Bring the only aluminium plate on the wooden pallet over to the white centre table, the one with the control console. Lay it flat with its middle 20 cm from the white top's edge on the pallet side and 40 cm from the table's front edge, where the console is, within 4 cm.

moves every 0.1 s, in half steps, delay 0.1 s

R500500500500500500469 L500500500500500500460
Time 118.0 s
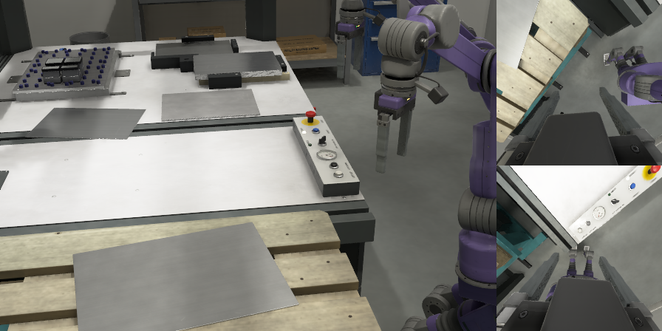C527 R571640668500600500563500578080e655625651 L570637521500600500563500578080e640612585

R498504490496500504500 L488506496498500502460
R494510474490502508500 L468514491496500504460
R491518454486502514500 L446522485492500506460
R487524438480502520500 L426530479488498508460
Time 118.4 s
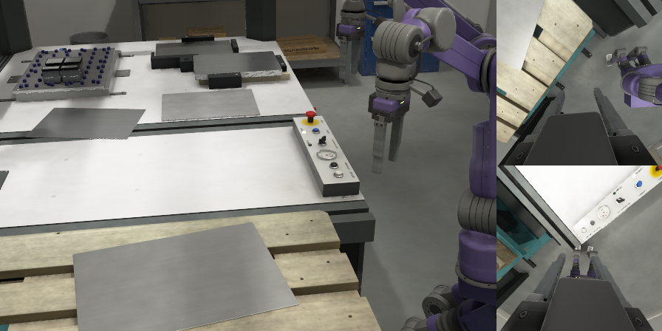C527 R571642665496600495563506577049e659622651 L566639520498600498563503578050e639612584

R487526428476504522500 L412536474486498510460
R485526426474504524500 L406538474486498512472
R485528424472504525500 L404540474484500512500
R485528424472504525500 L406540474484500512500
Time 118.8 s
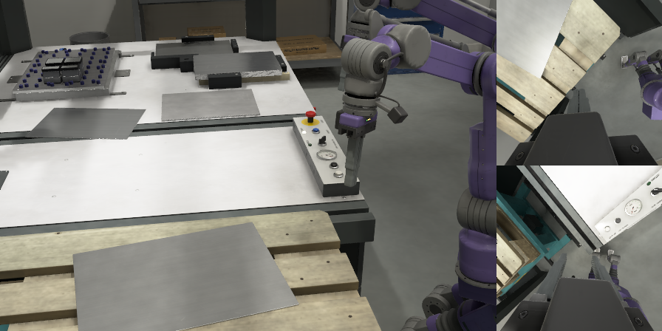C527 R567648649479596479562530573049e676615649 L547646514491599488561515578000e634612579

R485526424474504524500 L406538474486498512500
R485524424474504524500 L406538474486498512500
R485524424474504524500 L405538472484500512500
R485524426472504525500 L406538474484500512500
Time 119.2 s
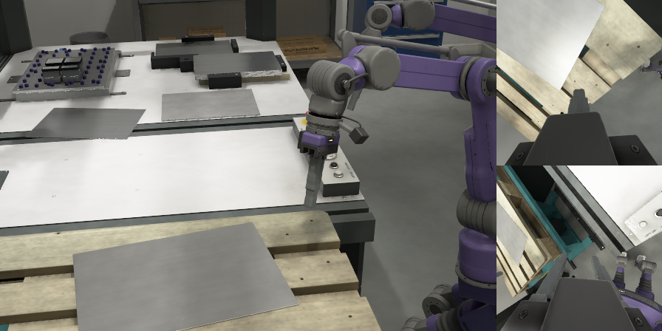C527 R564653633462585463557553563049e689612647 L526655508483596477558528576000e626613574

R485524426472504525500 L406538474484498512500
R485524426474504526500 L404538474484498512500
R485524426474504526500 L404538474486500512500
R487522426474504524500 L406538474486500512500
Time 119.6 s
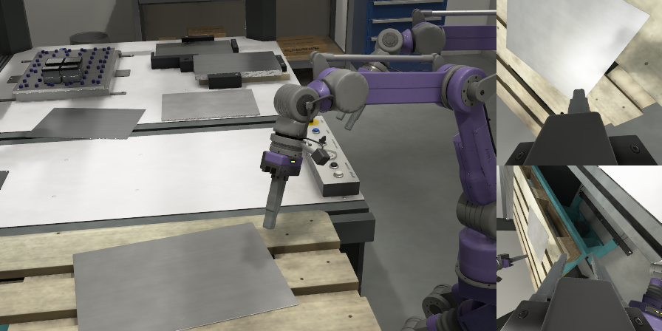C527 R561659617446567450546574549049e698611647 L506663503476591466555542573000e616616569

R487522426474504524500 L408538474484498512500
R487522428474504524500 L410538474484498512500
R487522430474502524500 L420542477488500510500
R487522432474502522500 L440548483490500508500
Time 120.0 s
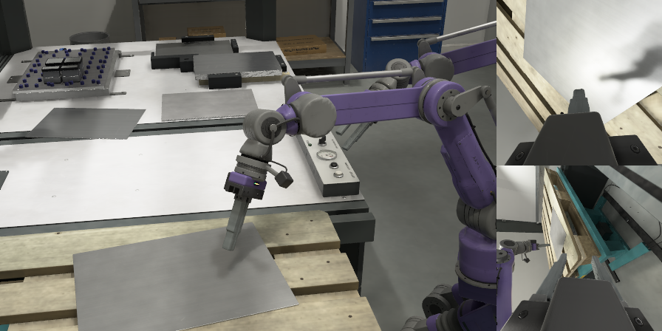C527 R558663601434546441533589532049e700611648 L486671497469585457550553568000e603622564

R491518440478502520500 L464552491494500506500
R495514454482502516500 L486550496
R497508472490502510500 L498542498
R498504488 L500530500
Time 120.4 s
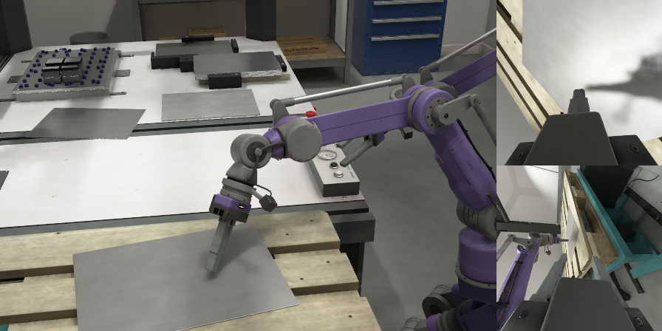C527 R556667590428527436520596518049e695611648 L479682495466582454548557566000e597625562

L500520502
L500514502
hold
L500512502
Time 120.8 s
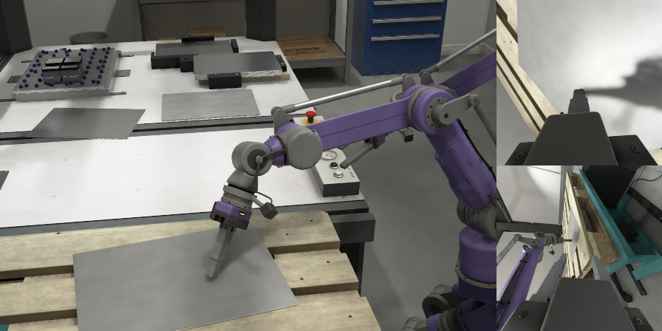C527 R556667589427526437519597517049e694611648 L479685495465581453548558566000e597626562

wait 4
R496500498
R496500498498500500500
hold
R498502498
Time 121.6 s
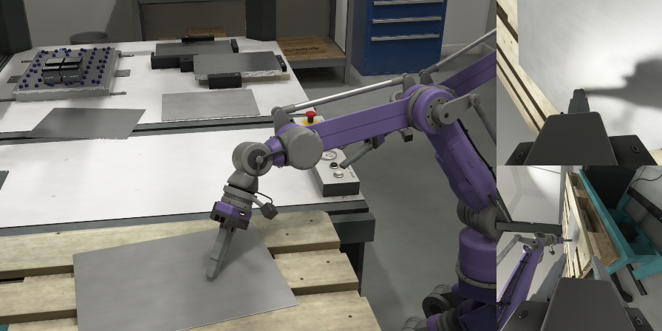C527 R556667589427526436519597517049e694611648 L479685495465581453548558566000e597625563

hold
hold
L508514512
L521516528502496498500
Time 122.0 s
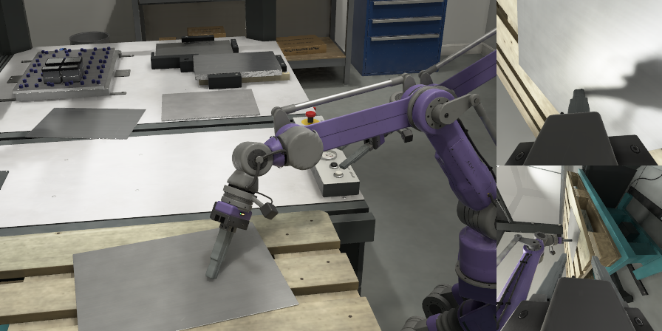C527 R556667589427525436519597517049e694611648 L479685495465581453548559566000e597625563

L537516551502494498500
L553516573504492496500
R496506500 L564516585504490496500
R494514498498500504500 L566516591504490496500
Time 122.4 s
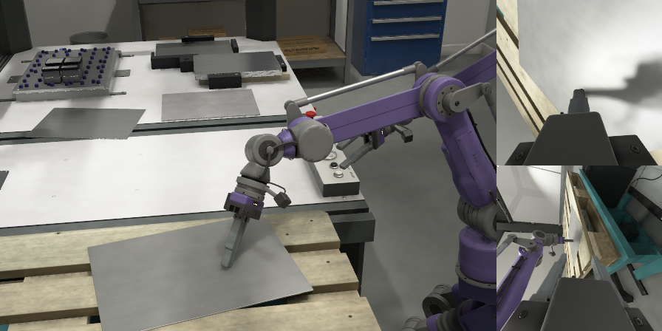C527 R556667589427525436519597517049e694611648 L488685506467581451544559567000e605621568

R490526494494500508500 L568516593504490498500
R486538492490500510500 L568516593504490498500
R484546492488500512500 L568516593506490496500
R484548492488500514500 L568516593506490496500
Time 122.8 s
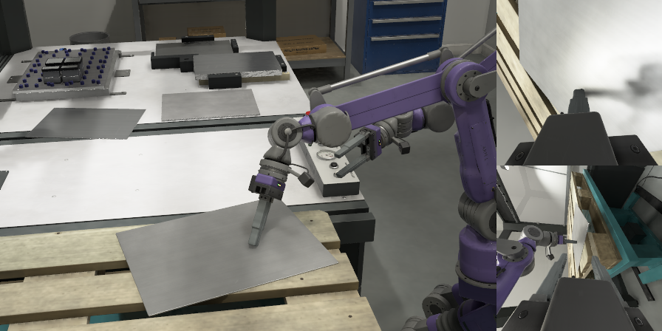C527 R554674588426517435513598511049e687612647 L502685525471580448539560570000e619615576

R486548492488500514500 L566516591504490496500
R486546492488500512500 L566516589504492498500
R488538494490500510500 L557516575506492498500
R490530496494500506500 L545516557506494496500
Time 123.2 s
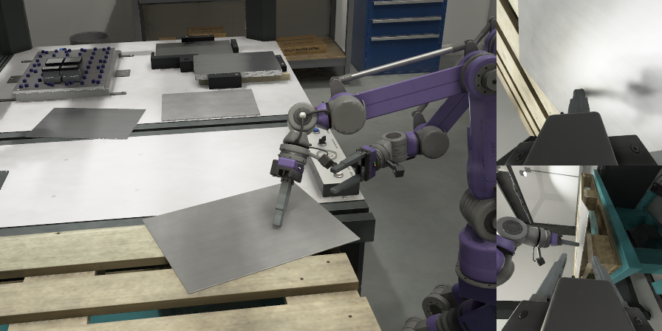C527 R551683586425503434503600502049e672616645 L516685543474580446533560573000e632612579

R494518496496500504500 L527516538
R496508498
L504514508
hold
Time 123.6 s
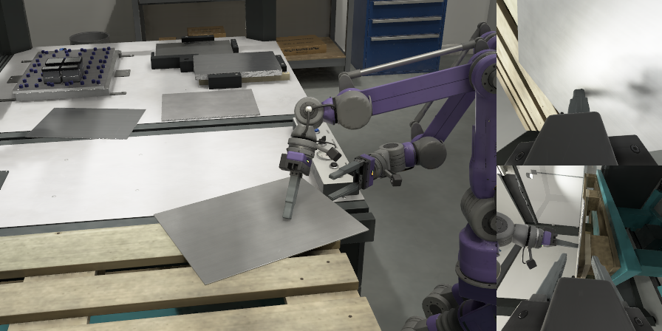C527 R550687586425499434500600500049e664619643 L520685548476581446532559574000e636611579

L502514504504500498500
hold
hold
R500500500
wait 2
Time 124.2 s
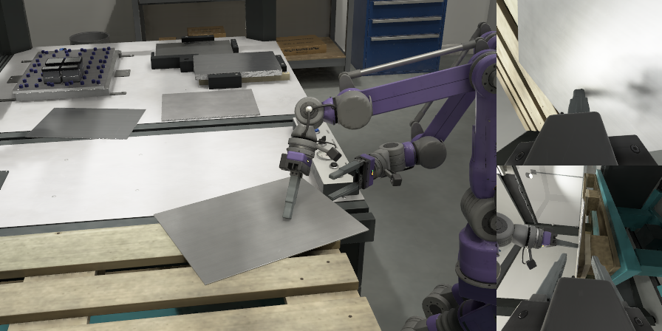C527 R550687586425500434500600500049e665619644 L520685548476581446532559574000e636611579

R496500500 L502512504
R484500496 L502496504
R470502491500498500500 L502474500
R458502477500496500500 L504442484504496498500
R449500463 L509420466502492500540
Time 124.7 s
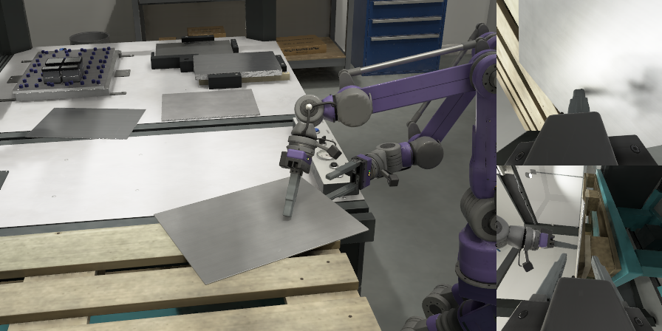C527 R547687585425500434500600500049e663620643 L521683549477581447533558575000e637611579

R443500453 L519420444500486500540
R443500451 L525426428500482500540
R445500451 L525430420500480500540
R449500455500500500478 L525432418500480500540
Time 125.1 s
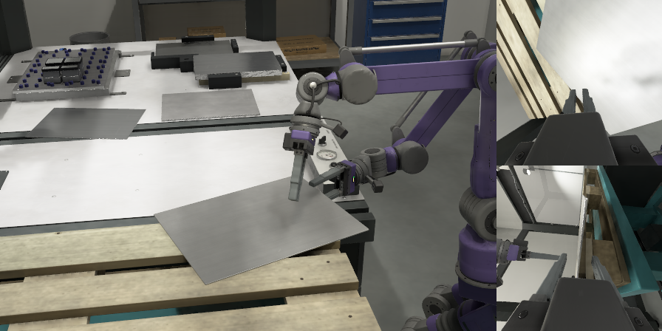C527 R536687575426500433500600500049e655624639 L524666538482582446526557578019e639611579

R459500463 L527432420498482500540
R472500475500500500460 L525436426498482500532
R486500486500500500467 L519450442498486500500
L513464458498490500500
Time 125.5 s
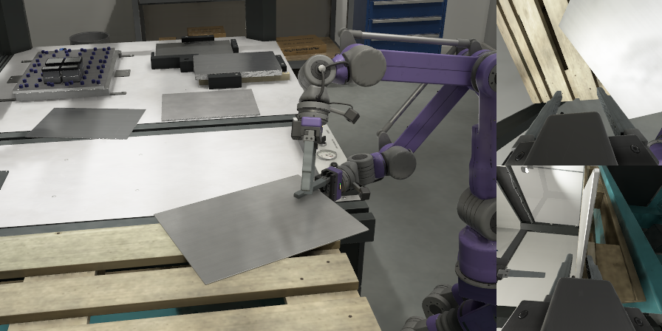C527 R527686567426500433500600500019e649628636 L529652521490582444514557581077e636612579

L508480478498494500500
hold
hold
hold
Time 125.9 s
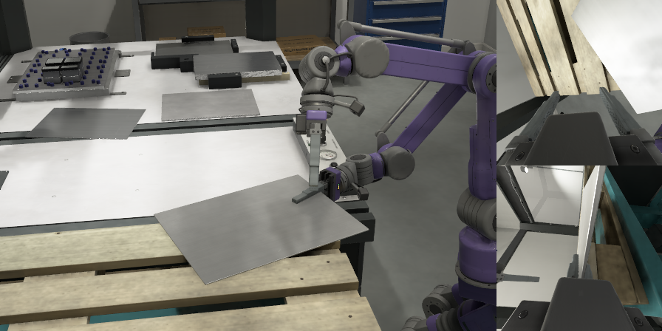C527 R526686567426500433500600500003e649628635 L531647515492582443510557581080e634612579

hold
R500486502
R498470504
R490446512500506502500
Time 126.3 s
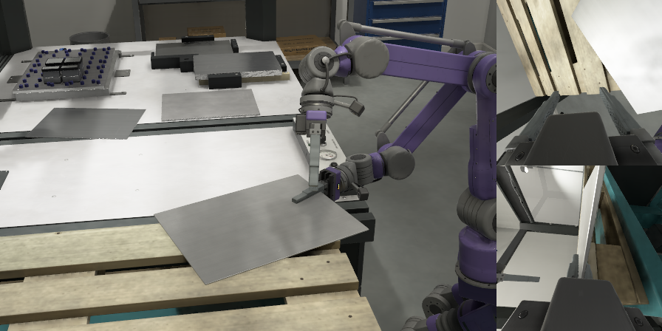C527 R526686567426501433501600500003e649628636 L531647515493582443510558581080e634612579

R479434528498514504500
R459440555494524506500
R443462579496530502500
R436476597500534498500
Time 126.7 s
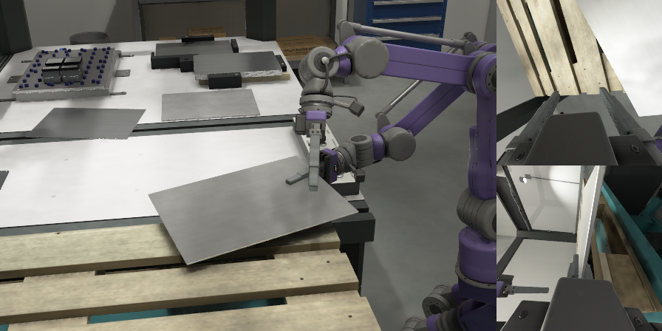C527 R521675573419505441504600503003e656623638 L531647515492582443510558581080e634612579

R442482597502534498500
R450494597500532500500
R456510601500532500500
R462536603500532500500
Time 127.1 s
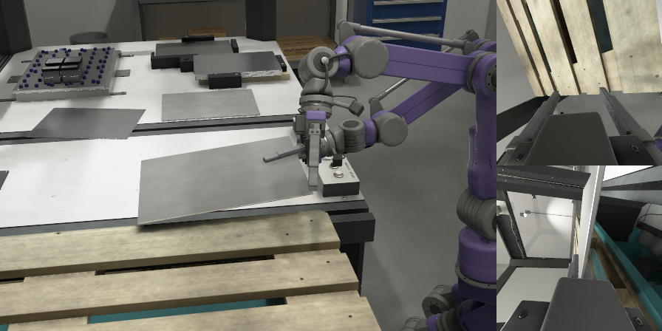C527 R508671594406511466510599503003e657623639 L531647515493582443510558581080e634612579

R468558601500532498500
R474568598500532498500
R478562598500530496500
R484554602500532500500
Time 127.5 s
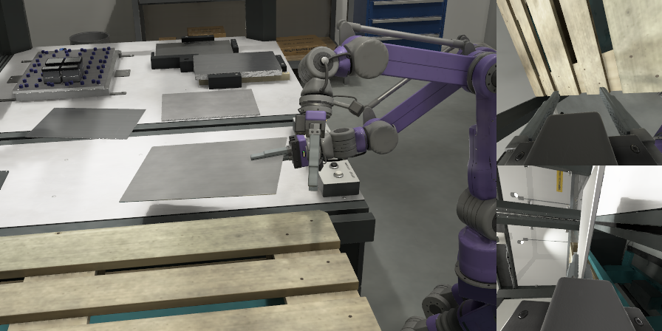C527 R500682617401514493514599501003e651627640 L531647515493582443511558581080e634612579

R492558604500534500500
R496556606498534502500
R500550606496534504500
R506544606494536504500
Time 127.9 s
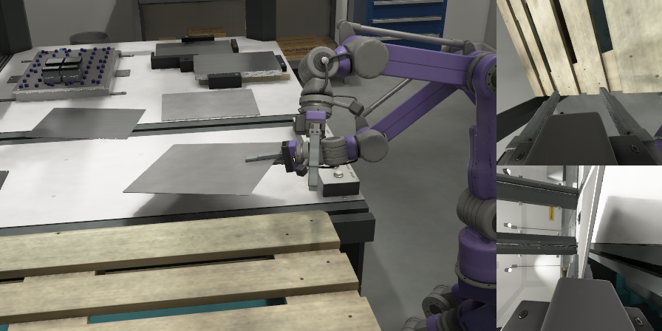C527 R497695639404520518520598497003e644632641 L531647515492582443510558581080e634612579

R512538604496536504500
R516534598494534504500
R520532596496534506500
R522530586498530506500
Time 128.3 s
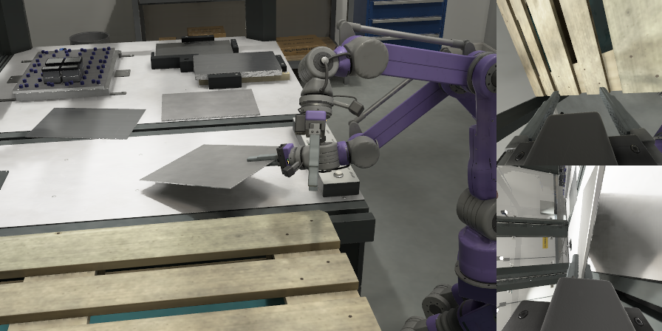C527 R500706664415527546522596483003e639637644 L531647515493582443510558581080e634612579

R521528572502526508500
R515530546502516508500
R508530522504508508500
R504524506
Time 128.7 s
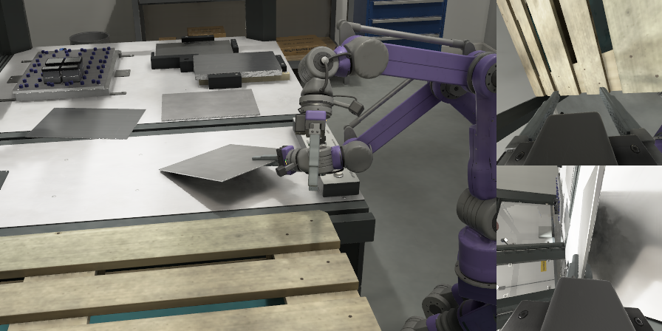C527 R503713677425529559518596477003e636641645 L531647515493582443510558581080e634612579

R502518502
R500510500
hold
hold
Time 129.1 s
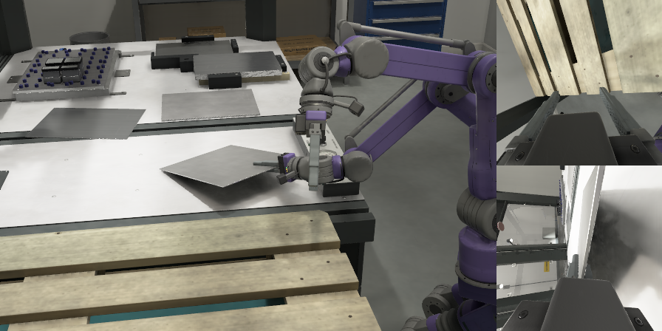C527 R503717678424524560515597480003e633644645 L531647515492582443510558581080e634612579

hold
R500500500498500498524
R500498502498500498540
R500494502498500498540
R498494502496500496540
